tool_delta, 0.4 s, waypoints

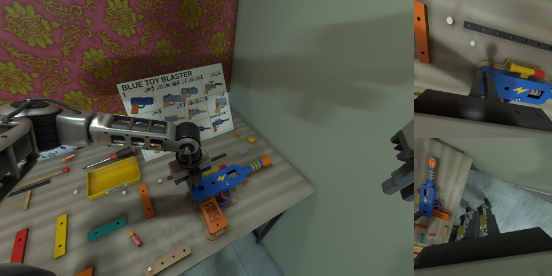R 322 259 138, 0 100 0, 89 0 -46, 15. L -47 490 281, 0 100 0, 88 0 47, 8. Base. Head 12 45. Camera 546, 0 71 71, 100 0 0

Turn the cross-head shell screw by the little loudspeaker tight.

R500500500500500499500 L500500500500500597498 B500500500 E498500
